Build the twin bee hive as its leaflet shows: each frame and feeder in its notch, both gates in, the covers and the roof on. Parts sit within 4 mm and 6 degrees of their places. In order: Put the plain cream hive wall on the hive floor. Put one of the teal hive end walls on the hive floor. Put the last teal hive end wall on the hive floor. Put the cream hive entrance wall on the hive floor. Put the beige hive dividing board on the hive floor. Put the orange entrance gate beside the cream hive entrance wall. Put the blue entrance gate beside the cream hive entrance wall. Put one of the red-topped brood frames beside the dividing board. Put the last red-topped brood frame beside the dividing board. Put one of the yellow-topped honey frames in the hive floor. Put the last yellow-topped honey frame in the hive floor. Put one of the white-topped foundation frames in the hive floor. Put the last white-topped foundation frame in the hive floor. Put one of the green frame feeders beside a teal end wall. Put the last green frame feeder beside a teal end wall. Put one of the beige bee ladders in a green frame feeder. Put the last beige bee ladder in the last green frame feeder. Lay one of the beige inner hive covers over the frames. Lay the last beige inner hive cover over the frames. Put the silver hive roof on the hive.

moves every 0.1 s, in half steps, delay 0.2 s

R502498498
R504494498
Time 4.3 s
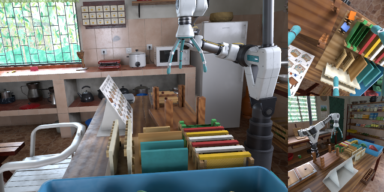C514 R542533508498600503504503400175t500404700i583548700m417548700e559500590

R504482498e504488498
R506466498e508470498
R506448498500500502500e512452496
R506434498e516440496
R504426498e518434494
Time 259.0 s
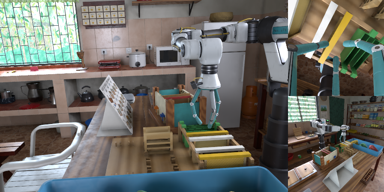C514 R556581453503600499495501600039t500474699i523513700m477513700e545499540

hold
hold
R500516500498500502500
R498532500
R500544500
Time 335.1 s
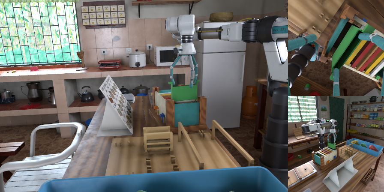C514 R547555520503600498482502598113t500442699i556534700m444534700e561492606

R506594498500500508500
R506580500498500512500
R504564500498500514500
R504540500
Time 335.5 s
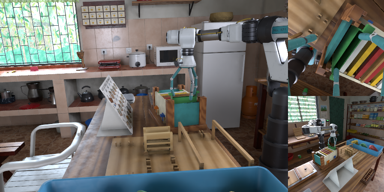C514 R546570520500600498482502598113t500442699i556534700m444534700e562496606

hold
hold
hold
hold
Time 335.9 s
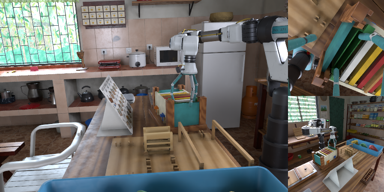C514 R546577520495600497482502598113t500442699i556534700m444534700e563499608

R502498500
R502502500
R502506500
R502508500
R504508500
R506506500
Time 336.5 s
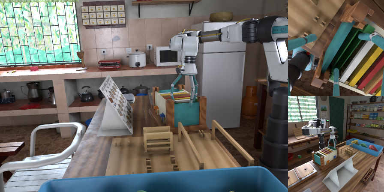C514 R546578520495600497482502598113t500442699i556534700m444534700e563499608

R510506500
R508506500500500498500
R506506500502500494500
R502506498502500492500
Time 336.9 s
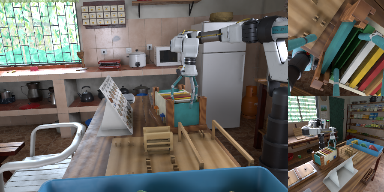C514 R547579520495600497482502598113t500442699i556534700m444534700e563500608

R502508498502500492500
R500508498502500492500
R500506498
R500504498500500496500
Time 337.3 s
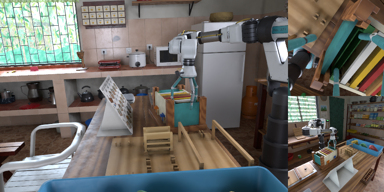C514 R547581520499600498482502598113t500442699i556534700m444534700e562501607

R500502498500500498500
hold
R504496500500500502500
hold
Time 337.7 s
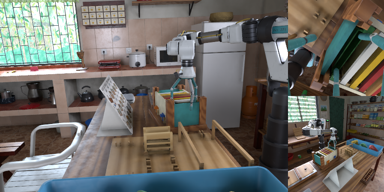C514 R547582520502600499482502598113t500442699i556534700m444534700e562501606

hold
hold
hold
R502498498
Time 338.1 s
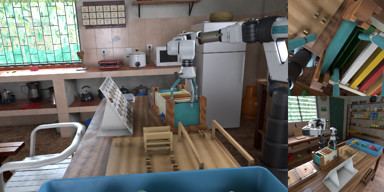C514 R547582520501600499482502598113t500442699i556534700m444534700e562501607

hold
R502502498500500500500
R500502498500500498500
hold
R500502498
R502502498
hold
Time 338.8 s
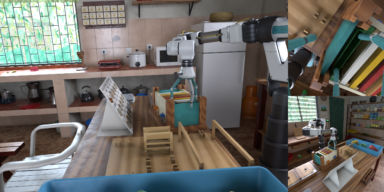C514 R547582520502600499482502598113t500442699i556534700m444534700e562501606

hold
R502500498t500501500i497497499m502498499
R502498498m507495499
R502494498i496496500m503497500
R502486500i495497500m505497500
R502470500t500504500i495497500m504497500
